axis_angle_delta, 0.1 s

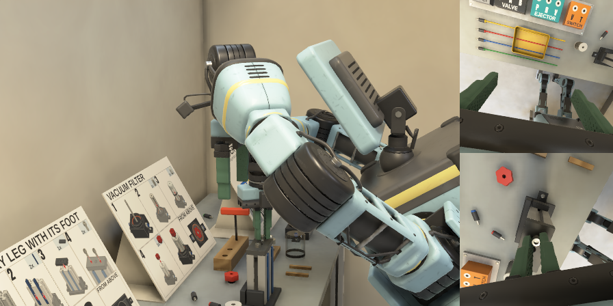R 447 -114 160, 1 0 -100, -86 -51 -1, 12. L 411 264 385, 0 0 -100, 0 -100 0, 110. Base. Camera 110 1341 679, 27 -94 -21, -96 -27 -2

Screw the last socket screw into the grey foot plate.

right position: 0.1 -0.1 -0.1; rotation: 0.00 0.00 -1.00 29.0; gripper: 0.0
left position: 0.0 0.0 0.0
base: 0.0 0.0 0.0
